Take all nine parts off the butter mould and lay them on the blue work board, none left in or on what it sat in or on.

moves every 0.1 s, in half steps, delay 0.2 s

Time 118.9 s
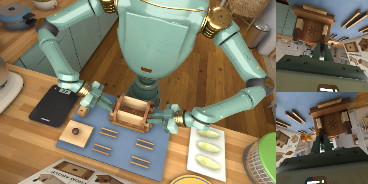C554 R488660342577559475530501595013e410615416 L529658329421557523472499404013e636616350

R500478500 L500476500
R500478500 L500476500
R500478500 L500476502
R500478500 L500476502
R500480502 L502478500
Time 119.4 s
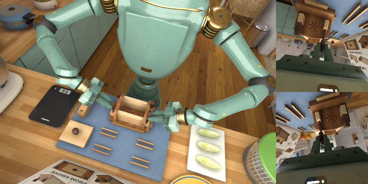C554 R488654342577559475530501595013e409613416 L529653329421557523472499404013e636614349

R500486502 L502484500
R502490500 L500490500
R502494500
hold
hold
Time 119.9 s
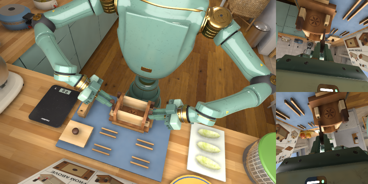C554 R488650342577559475530501595013e408611416 L529649329421557523472499404013e637611349

R498500506498498504500 L506500504496502498500
R494502510496494508500 L512502504490506496500
R487504516491488514500 L520504507484512491500
R483508519489482520500 L526508509480516489500
R479508523487480526500 L530510509476520487500
R479508527485478527500 L534510511475522485500
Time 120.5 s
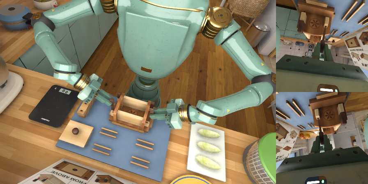C554 R487651344575562477525506597013e408610417 L531649330424561522468494406013e638610349

R479508527487480526500 L534508509475522485500
R479508525487480526500 L532506509475520485500
R477508525487478528500 L532506509475520485500
R477508525485478527500 L534508509473522485500
R479508525485480525500 L532508509475522485500
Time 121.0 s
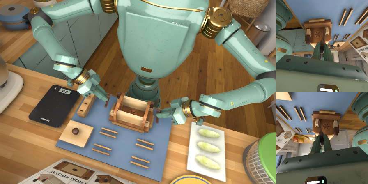C554 R481653350562576481504522598013e406606419 L540652332436575519449478417013e641606350

R481508523487480526500 L530508509475520485500
R485512521487478526500 L524512511475520485500e504486502
R489516520487478528500 L520516511475522485500
R493518518487480528500 L516516511475522485500
R495518516485480525500 L514518513475520485500
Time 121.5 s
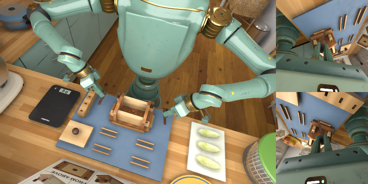C554 R475655356546587481478532592013e405603421 L547654334450586511431468435013e643603351

R497518516485478525500 L512518512475520485500
R497520518485478527500 L512520512473522485500
R497520518485478527500 L512520512473522485500
R497520518485478527500 L512520512473522485500
R495518516487480528500 L512518512475520485500
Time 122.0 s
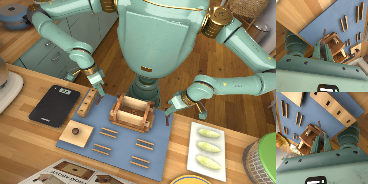C554 R474660360528593476452535580013e405603420 L551659338463593497416466459013e642603351

R495518514487480526500 L510518510475520485500
R497516514487480526500 L510516510475522485500
R497516516485480527500 L510518512475522485500
R497518516485480527500 L510516512473520485500
R499518516485478525500 L510516510472520487500
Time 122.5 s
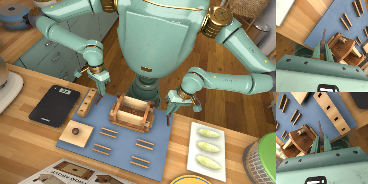C554 R473665364510594468430530564013e407606418 L554664341474595480405471485013e640606349

R497516514485478525500 L510516508474520487500
R498520512485480527500 L508520508475522485500
R498522508487480526500 L506522506475522485500
R500524504487480526500 L504524504475520485500
R500526502487480524500 L502526502474518487500
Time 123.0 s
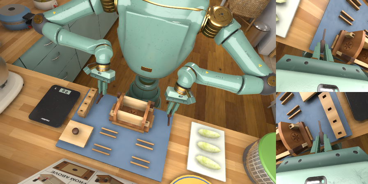C554 R473670367495589455413518545013e409611416 L556669343481590462402483510013e637611349

R500526502487482522500 L502526502476516489500
R500524504491488516500 L502524502484512491500
R500522502494494510500 L502522502492508494500e494510500
R500518502 L502518500496504498500
R500510500 L502512500
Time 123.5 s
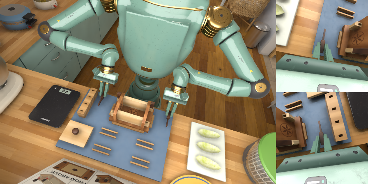C554 R473676368486582444404504529013e412619415 L556676344483583447404498527013e633619350

R500504500 L502506502
hold
hold
hold
R500500502 L500500500
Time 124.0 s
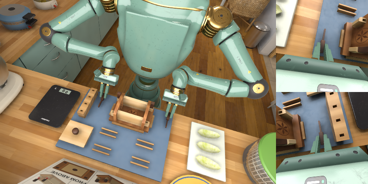C554 R473679368485581443404502528013e413620415 L557679344483582446404499529013e633620350

R500502502 L500502500
R500504500 L500504500
R500506500 L500506500
R500508500 L500506500
R500508500 L498506502
R500506500 L498508502
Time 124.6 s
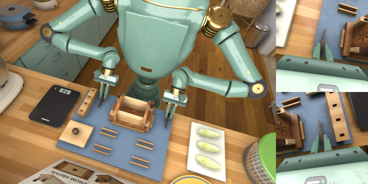C554 R473680368485581443404502528013e413621415 L557680344483582446404499529013e633620351

R500506500e500496494 L500508500
hold
R500504500 L500502500
hold
hold
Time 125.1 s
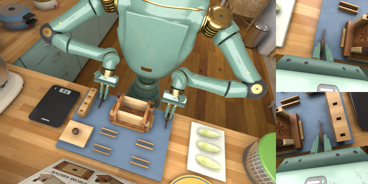C554 R472681368485581443404502528013e413620415 L557682344483582446404499529013e633621351

R500504500502498500515 L500502500500500500515
hold
R500502500500500500500
hold
hold
hold
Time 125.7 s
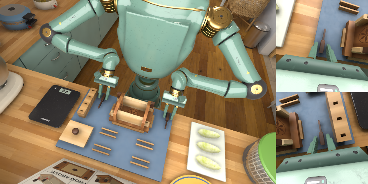C554 R472682368485581444404502528028e413620414 L557682344483582446404499529028e633621351

hold
R500494502 L502494500
R502486502 L502486502
R502476504 L500476504502498500500
R502472504502502498500 L500470506504498502500
R502472504504508490500 L500472506508492504500
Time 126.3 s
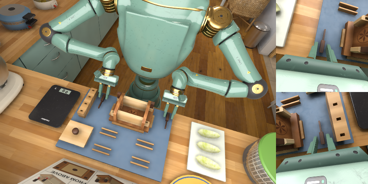C554 R473680368485581444404502528028e413620415 L557680344483582446404499529028e633621351

R502476504509514484500 L500476504516488509500e504478492
R502480502511518478500 L498482504522482511500
R502484502513520474500 L498486502526480513500
R504486502515522473500 L498486504527478515500
R504486502515522473500 L498486506527478515500
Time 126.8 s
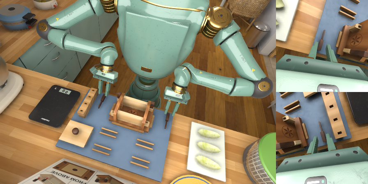C554 R473674369491586450408512538028e411617415 L556674345482588455402489518028e634616349

R504486500515520475500 L496486504525478515500
R504488502515520475500 L496488502525480515500
R506488502515522473500 L496488504527480515500
R506486500515522473500 L498486504527478515500
R506486500515522473500 L496484504527478515500
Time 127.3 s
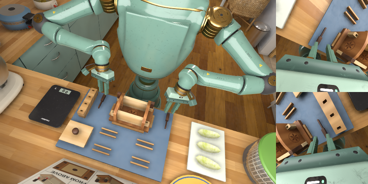C554 R474671370505593464423527558028e408611419 L556670346477594474404474494028e639611350

R506486502515522473500 L496484504527478515500
R504484500515522473500 L496486504527478515500
R504484500515522473500 L496486506527478515500
R506486500515522473500 L494486504527478515500
R510486498515520473500 L490486504527478515500
